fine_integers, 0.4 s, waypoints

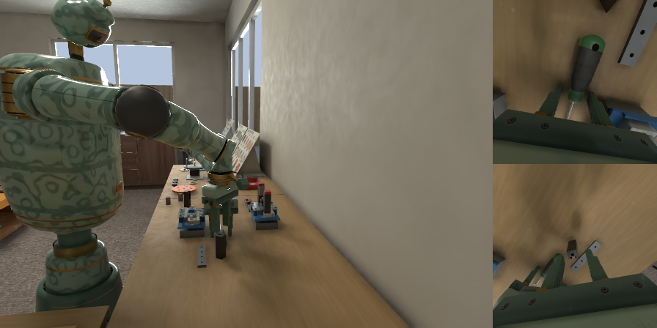R 471 -170 886, 0 0 -100, -58 -81 0, 40. L 473 -20 793, 0 0 -100, -100 -6 0, 48. Base. Camera 455 -958 1216, 11 97 -20, 99 -11 1
47064,-17009,88551,-29897,9629,-40,3984,47265,-2022,79269,-22830,21574,-53,4798,0,0,0

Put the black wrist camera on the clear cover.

47025,-15939,87497,-29869,9596,-75,3984,47574,-1323,83410,-22822,21549,-22,4798,20,-15,-1
